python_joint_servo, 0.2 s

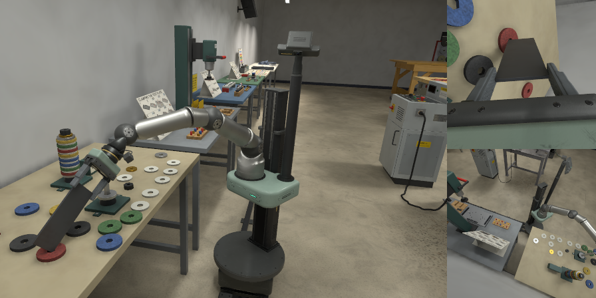R joints -10 54 -22 46 44 35 56, 897 66 153, 77 19 -61, 60 15 79, 76. Torso joints 353. Base. Camera 1186 977 601, -66 -68 -33, -73 69 3
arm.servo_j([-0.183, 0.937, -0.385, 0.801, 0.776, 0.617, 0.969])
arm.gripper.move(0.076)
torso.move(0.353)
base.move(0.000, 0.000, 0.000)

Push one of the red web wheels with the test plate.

arm.servo_j([-0.200, 0.867, -0.355, 0.938, 0.809, 0.540, 0.895])
arm.gripper.move(0.065)
torso.move(0.356)
